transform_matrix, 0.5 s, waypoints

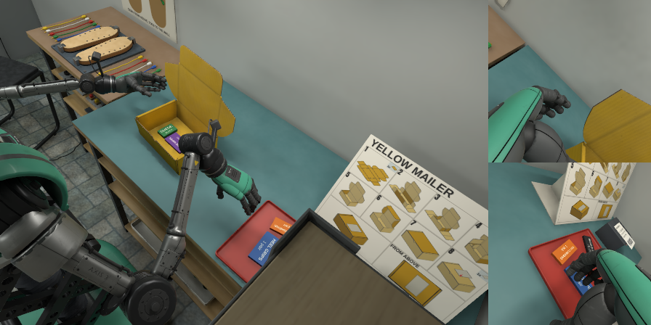R 450 -367 111, -2 -1 -100, 52 -86 0, 66, tips 15 6 125, 21 88 125, 4 87 125, -13 88 122, -28 90 109. L 583 153 110, 38 -92 -10, -91 -40 15, 88, tips 15 5 124, 21 -99 125, 4 -98 126, -13 -99 122, -28 -99 105. Base. Camera 73 -651 826, 52 38 -76, 68 -73 10
right matrix: 0.857 0.516 -0.016 0.450 0.516 -0.857 -0.007 -0.367 -0.017 -0.002 -1.000 0.111; gripper: 0.066; thumb: 0.015 0.006 0.125; index: 0.021 0.088 0.125; middle: 0.004 0.087 0.125; ring: -0.013 0.088 0.122; little: -0.028 0.090 0.109
left matrix: 0.180 -0.905 0.384 0.583 -0.031 -0.396 -0.918 0.153 0.983 0.153 -0.100 0.110; gripper: 0.088; thumb: 0.015 0.005 0.124; index: 0.021 -0.099 0.125; middle: 0.004 -0.098 0.126; ring: -0.013 -0.099 0.122; little: -0.028 -0.099 0.105
base: 0.000 0.000 0.000

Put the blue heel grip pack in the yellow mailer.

right matrix: 0.992 0.124 -0.018 0.432 0.124 -0.992 -0.001 -0.482 -0.018 -0.001 -1.000 0.104; index: 0.022 0.088 0.125; middle: 0.004 0.088 0.125; little: -0.027 0.090 0.109
left matrix: 0.180 -0.905 0.384 0.583 -0.032 -0.396 -0.918 0.153 0.983 0.153 -0.100 0.109; gripper: 0.089; thumb: 0.015 0.004 0.125
